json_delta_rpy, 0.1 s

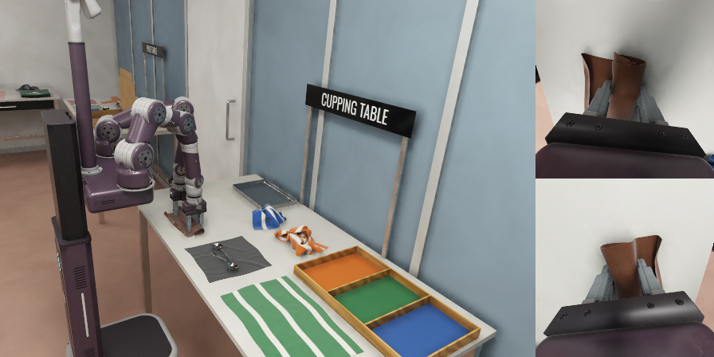R 338 -56 19, 0 0 -100, -100 0 0, 44. L 340 106 19, 0 0 -100, 100 -1 0, 46. Base. Camera -288 -1559 885, 52 78 -36, 84 -53 6

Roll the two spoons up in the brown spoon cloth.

{"right": {"position": {"x": 1.9, "y": -0.3, "z": 7.6}, "grip": 0.46}, "left": {"position": {"x": 1.7, "y": 0.2, "z": 7.8}, "rotation": {"roll": 0.0, "pitch": 0.2, "yaw": 0.0}, "grip": 0.48}}
